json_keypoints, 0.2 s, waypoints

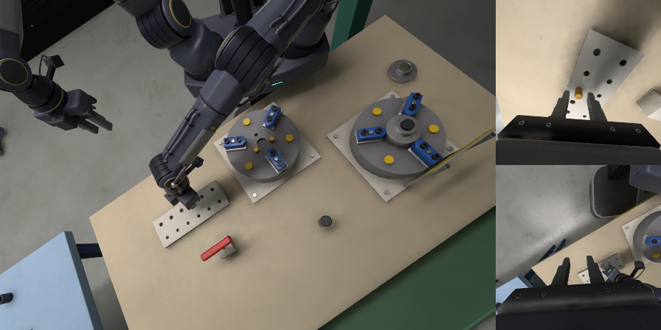R 300 -419 292, 0 1 -100, 1 100 1, 32. L 483 -294 50, 17 -20 -96, 76 65 0, 34. Base. Camera 638 22 763, -31 -14 -94, 13 97 -19
{"right": {"points": [300.4, -420.2, 411.9, 300.2, -445.1, 291.7, 300.7, -393.5, 292.1]}, "left": {"points": [463.1, -269.9, 165.4, 503.7, -276.6, 49.5, 463.1, -311.6, 49.8]}, "base": [0.0, 0.0, 0.000]}

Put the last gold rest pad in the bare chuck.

{"right": {"points": [300.6, -420.1, 411.9, 300.4, -444.9, 291.7, 300.9, -393.4, 292.1]}, "left": {"points": [463.7, -268.5, 152.0, 504.9, -276.6, 36.4, 464.0, -311.3, 36.7]}, "base": [0.0, 0.1, 0.000]}
